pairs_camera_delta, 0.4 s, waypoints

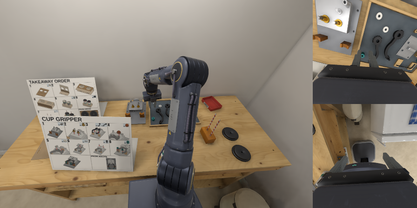R 406 369 242, 0 71 71, 11 70 -70, 110. L -27 13 812, 0 70 71, 97 -18 17, 22. Base. Head 84 45. Camera 687, 0 -71 -71

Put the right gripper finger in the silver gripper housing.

R: rotation rx=+0.1 ry=+0.0 rz=+0.0 | L: position x=+53 y=+28 z=+37 rotation rx=-0.7 ry=-5.8 rz=-5.8 | base forward=+0 left=+0 turn_left=+0.0
